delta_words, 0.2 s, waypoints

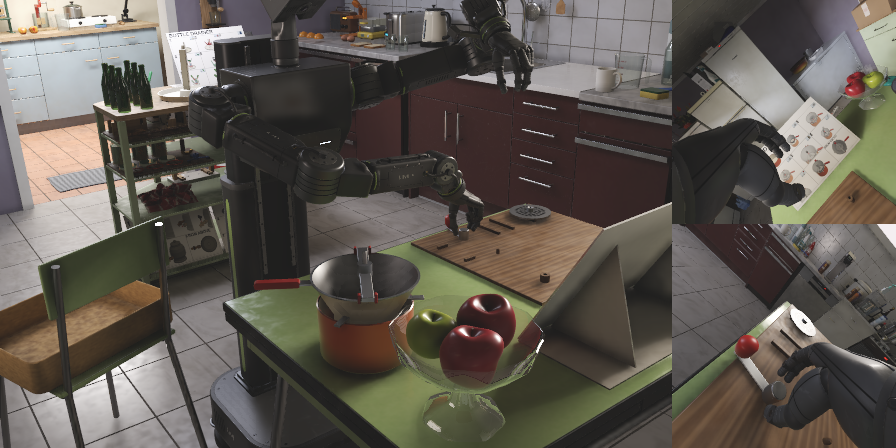R 281 636 1554, 0 100 0, 83 0 56, 38, tips 13 15 104, 20 66 105, 6 65 105, -8 34 56, -18 33 50. L 346 272 1414, 10 97 -24, -39 26 88, 42, tips 12 -12 104, 20 -66 105, 5 -67 105, -8 -34 55, -18 -33 50. Camera 671, -2 37 93, 100 4 0

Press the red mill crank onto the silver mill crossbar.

R down 5 tipaway 0 open 2t500499500i500501500m500500500r500500500l500500500 L right 0 open 1t500500500m500500500r500500499l500500500
